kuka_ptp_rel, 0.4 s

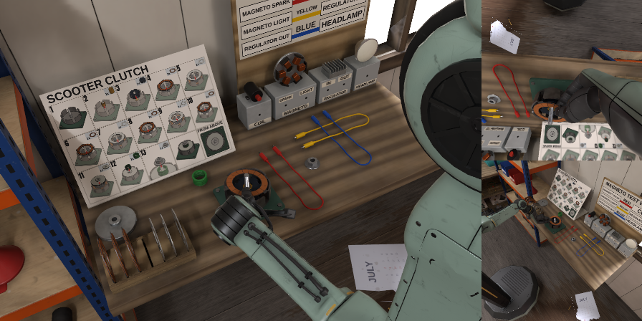R joints 0 -9 97 -26 -55 -121, 536 -131 78, 70 -68 -23, -2 30 -95, 0, tips 21 49 149, 23 65 151, 8 54 76, -14 51 67. Torso joints 833. Camera 29 248 856, 56 -41 -72, -64 -76 -6

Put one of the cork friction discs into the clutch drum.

PTP_REL {A1 0.18, A2 -0.06, A3 0.58, A4 0.47, A5 -0.52, A6 -0.56}
